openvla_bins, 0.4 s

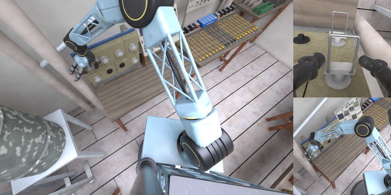R -400 -202 874, -15 33 93, -80 51 -31, 56, tips 0 -40 176, 30 117 164, 0 38 178, -30 122 159. Base. Camera 1014, 0 -42 -91

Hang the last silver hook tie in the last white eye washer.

134 133 116 128 128 128 94 128 128 128 128 130 127 128 128 128 128 129 127 128 128 128
